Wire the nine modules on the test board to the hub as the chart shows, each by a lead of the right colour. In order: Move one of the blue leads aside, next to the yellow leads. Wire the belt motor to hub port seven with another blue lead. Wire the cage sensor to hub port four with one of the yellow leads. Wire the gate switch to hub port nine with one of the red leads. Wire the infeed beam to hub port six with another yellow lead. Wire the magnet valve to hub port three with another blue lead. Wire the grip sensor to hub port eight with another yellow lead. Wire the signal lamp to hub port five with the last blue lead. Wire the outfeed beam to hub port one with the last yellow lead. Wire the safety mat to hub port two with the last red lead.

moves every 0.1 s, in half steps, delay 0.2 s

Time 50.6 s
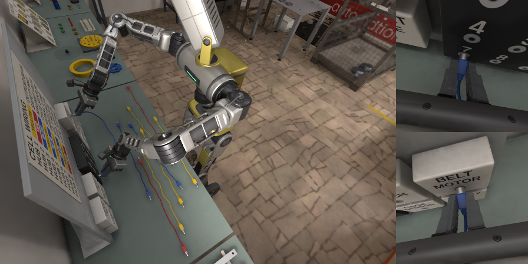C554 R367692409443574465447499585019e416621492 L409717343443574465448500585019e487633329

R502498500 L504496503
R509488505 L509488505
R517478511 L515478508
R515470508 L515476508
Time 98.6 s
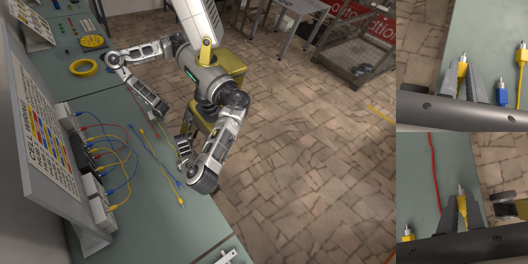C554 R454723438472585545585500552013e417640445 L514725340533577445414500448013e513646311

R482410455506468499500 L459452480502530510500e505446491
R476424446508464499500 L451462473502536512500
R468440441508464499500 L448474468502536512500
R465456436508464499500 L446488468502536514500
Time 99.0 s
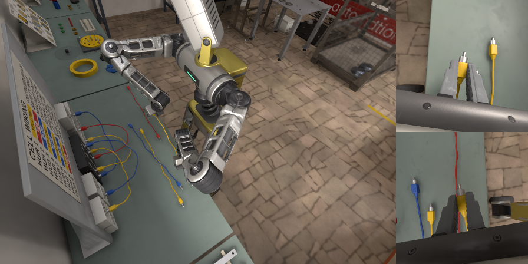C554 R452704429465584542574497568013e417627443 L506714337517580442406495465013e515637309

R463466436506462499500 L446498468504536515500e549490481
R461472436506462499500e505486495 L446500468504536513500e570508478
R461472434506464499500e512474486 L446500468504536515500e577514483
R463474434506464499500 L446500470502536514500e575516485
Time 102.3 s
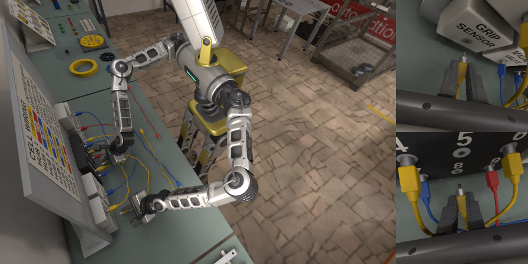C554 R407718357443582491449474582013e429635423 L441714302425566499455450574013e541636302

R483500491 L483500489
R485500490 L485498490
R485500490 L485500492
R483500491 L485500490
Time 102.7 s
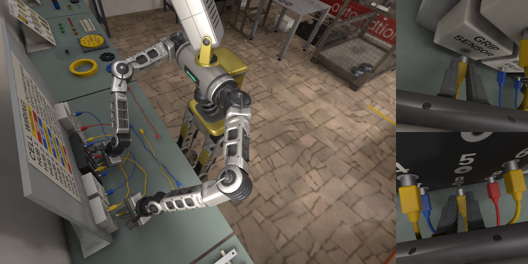C554 R403718355443581490449474582013e430636423 L437714300425566499455450574013e536634302

R479502489 L481500489
R478502487 L478500487
R476502486 L476500486
R479502489 L480500487
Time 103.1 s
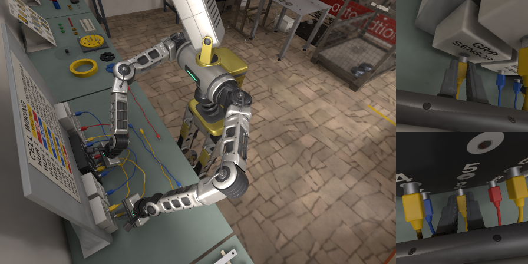C554 R402718354443582491450474582013e431638421 L436714299425566499455450574013e532632303

hold
hold
R489502494 L491502495
R496502499498498502512 L498500498500498502512
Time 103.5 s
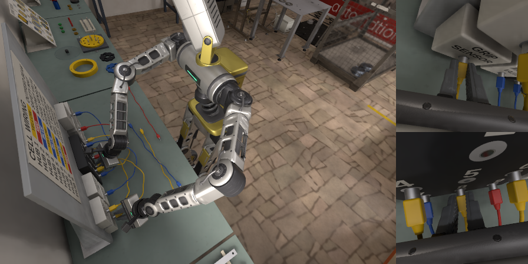C554 R401718354443582492450474582013e432638421 L435714298426567500455450574013e529630304

R498502500 L498500500
hold
hold
hold
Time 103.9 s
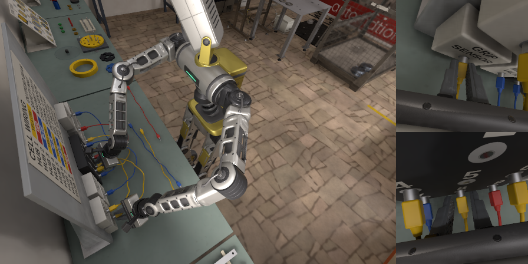C554 R401718353443582491449474582025e431638422 L435714298425566499455450574013e531631303

L500502500
R502496500 L504500499
R508486501 L512490500
R516474502 L522480501
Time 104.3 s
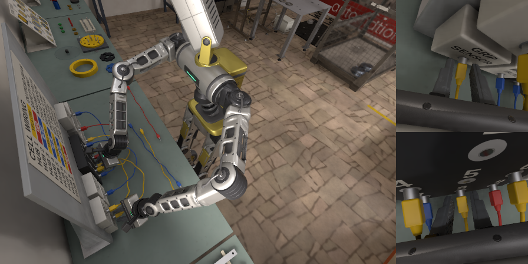C554 R401718354443582491449474582025e431638422 L435714298425566499455450574025e531632303

R518462503 L528476500
R516450502 L530474500
R516426504 L542464500
R521404507500502500500 L554456502
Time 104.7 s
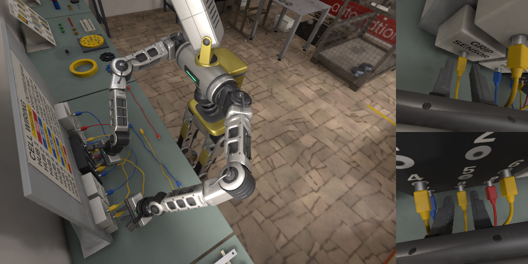C554 R404711354443581490449474582025e430633423 L440710298425566499455450574025e536629302

R524398518498506502500 L562458507500494498500
R522406528498512500500 L559468513501486496500e586514505
R517426537496520499500 L552486518501478490500e578538505
R512446544492526501500e494476513 L544500519502470486500e551540508
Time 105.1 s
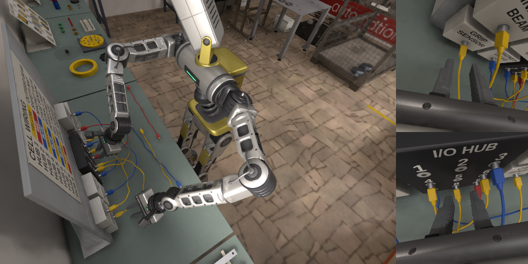C554 R408691357442581491452475584025e427620426 L451701299426567496452450572025e549623302

R507462548492528501500e492468525 L536508517502464486500
R507470550492528501500e492470525 L529516521500464488500
R507472552492530501500 L527518522500464488500
R509476552492530501500 L529520524502464486500
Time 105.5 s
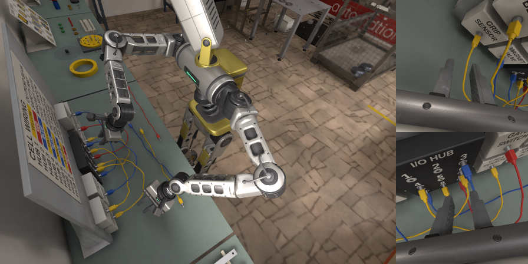C554 R411680366441580497468480593025e425611432 L461701303435573481432455558025e561630303

R509474550492530501500 L529518524502464486500
R509474548492530501500 L528518526502464486500
R511474548492528501500 L526520528502464486500
R511474548492528501500 L526520528502464486500
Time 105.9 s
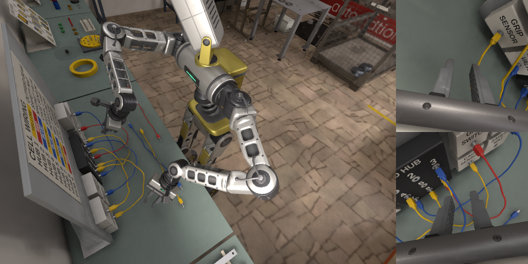C554 R413674377440580505490486598025e423607438 L467705309450579466415462537025e556632303

R511474548492530501500 L528518528500464486500
R513474546492530501500 L528518528500464486500
R516474545492528501500 L526518530502464486500
R515474547492528501500 L526518532502464486500
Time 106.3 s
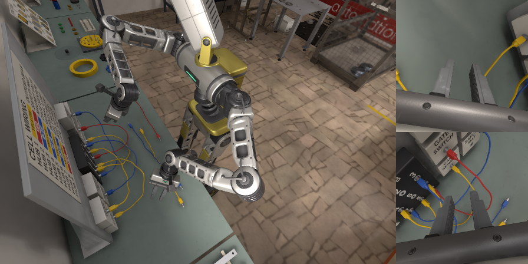C554 R415668388442580513512493599025e422603444 L473709315469584455405471511025e546634302

R515478547492530501500 L525516534502464486500
R516486545492530501500e505474523 L525516534502464486500e442510512
R516508545492528501500e507472519 L527514534500466486500
R515530547492528501500e500492516 L529510535500466486500
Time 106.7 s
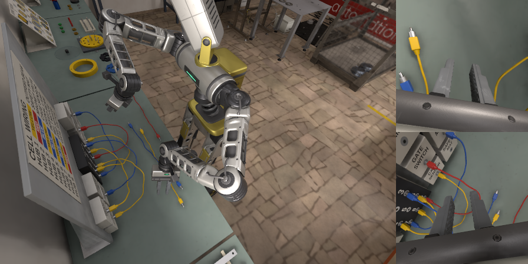C554 R419663398445581520533500594025e421600450 L478713322491587451403481484025e534638303

R515556549492528501500 L531508537502464486500
R515580549492528501500 L531506537502464488500
R513594546492528501500 L533506537502466488500
R512598544492526501500 L531504535502468488500
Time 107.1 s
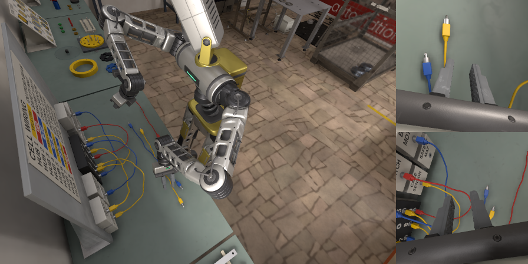C554 R422672408449582525552506585025e421598454 L485715330512587452409491459025e524641306

R510602540492524501500e477568503 L528504530502470488500e476506511
R507604533494522499500 L522502526502474488500e472492510
R504606527496514499500 L513502518501484492500e479490507
R499604518 L508502511e487492504
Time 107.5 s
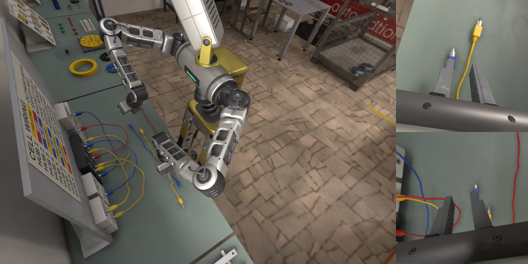C554 R424694417454583530567511573025e416611454 L491716337531585458421498439025e519645308

R499584510 L505502507e492490501
R497560504 L502502502e492488501
R498530502
hold
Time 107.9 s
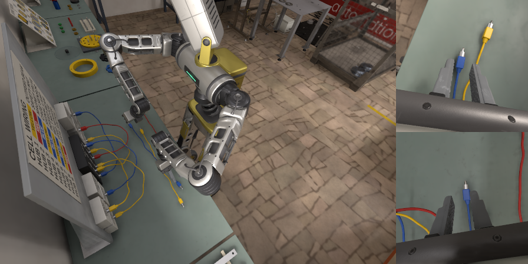C554 R424714421455584531571512570025e415625452 L493716340535585460424500435025e515642309

hold
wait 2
R488522510500502500500e496520512 L512522488
R477544519500504500500e494544527 L522542477e512508498
R482548515500504500500e497546522 L515546482e514518498
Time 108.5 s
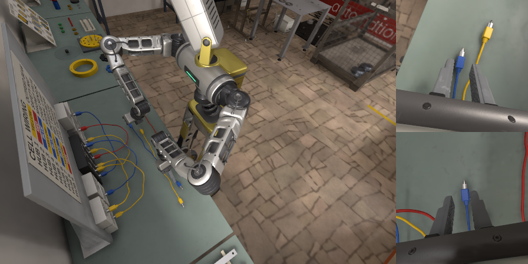C554 R424716421455584531570512570025e415627451 L493717339535585460424501435025e515642309

R493538505 L503538494
R500526500 L502528500
R500516498e501522504 L500516500
R500508500 L500508500
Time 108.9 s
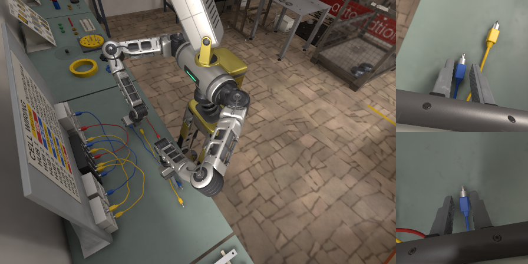C554 R421725424456584532572512568025e414635455 L496725336535585460424501435025e517645309

hold
hold
R502500500500500500475 L500500500500500500475
hold
